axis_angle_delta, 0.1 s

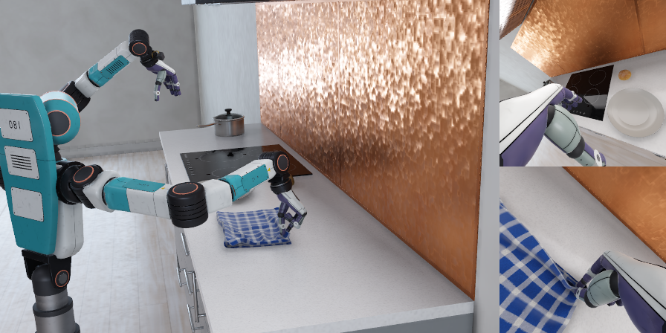R 398 -627 949, -24 26 -94, 62 -70 -35, 0, tips 14 41 123, 17 53 120, 7 34 73, -8 28 64, -17 31 57. L 560 -54 1314, 0 0 -100, -100 0 0, 93, tips 15 10 122, 21 -103 119, 4 -105 123, -13 -106 119, -28 -102 98. Camera -1073 -1524 1615, 79 55 -26, 56 -83 -5

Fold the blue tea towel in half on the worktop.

right position: 0.7 -0.7 -0.7; rotation: -0.72 -0.65 -0.22 2.3; thumb: 0.6 3.5 -2.0; index: 0.6 -2.8 -1.6; middle: 0.1 -0.1 -0.2; ring: 0.0 0.0 -0.1; little: 0.1 0.0 0.1
left position: 0.0 0.0 0.0
